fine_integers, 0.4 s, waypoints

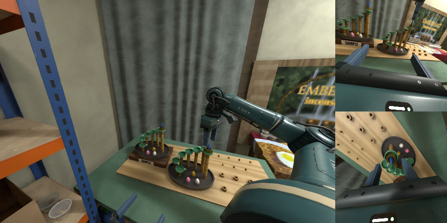R 334 -479 245, 0 0 -100, -7 100 0, 53. L 344 -157 111, 33 -94 7, -94 -34 0, 110. Base. Head -38 18. Camera 103 -57 526, 75 -58 -31, -61 -79 0
33428,-47919,24477,-1027,31369,-27,5313,34409,-15652,11118,13971,-9816,14944,11000,0,0,0,-6618,3129

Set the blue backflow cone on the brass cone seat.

29242,-49074,26663,-1038,31377,-13,6872,34404,-15649,11121,13970,-9816,14943,11000,1,-2,0,-6612,3132
